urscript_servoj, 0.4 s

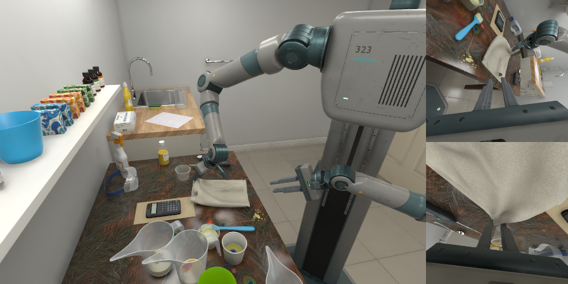R joints -27 67 -33 115 17 -87 -25, 158 -610 838, -16 -59 -79, 97 -23 -3, 22. L joints -1 15 -82 115 10 -42 69, 109 -234 912, 0 -85 -53, -17 -52 83, 24. Torso joints 932. Camera 862 -38 1508, -73 -50 -46, -56 83 0
servoj([-0.4675, 1.1649, -0.5743, 1.9984, 0.2931, -1.5199, -0.4348]) # right
rq_move(212) # right
servoj([-0.0254, 0.2663, -1.4308, 2.0083, 0.1809, -0.7407, 1.2046]) # left
rq_move(206) # left
set_torso([0.932])

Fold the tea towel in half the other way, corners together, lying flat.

servoj([-0.6175, 1.3198, -0.4964, 2.1778, 0.4114, -1.3782, -0.2780]) # right
rq_move(196) # right
